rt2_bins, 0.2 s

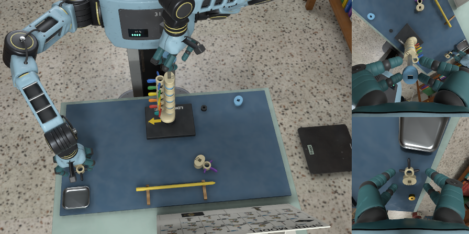R 550 -259 71, -11 -2 -99, 17 -99 0, 58, tips 19 -37 131, 19 37 131, -19 37 131, -19 -37 131. L 389 62 351, 1 -2 -100, 72 -70 2, 26, tips 19 22 108, 19 -20 108, -19 -23 108, -19 22 108. Base. Camera 1106 1 1219, -53 5 -85, 8 100 1

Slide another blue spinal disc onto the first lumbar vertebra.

0 128 128 128 128 128 128 122 128 128 128 128 128 128 128 128 128 128 128 128 128 128 119 128 128 128 195 128 128 128 128 128 128 128 128 128 128 128 128 128 128 128
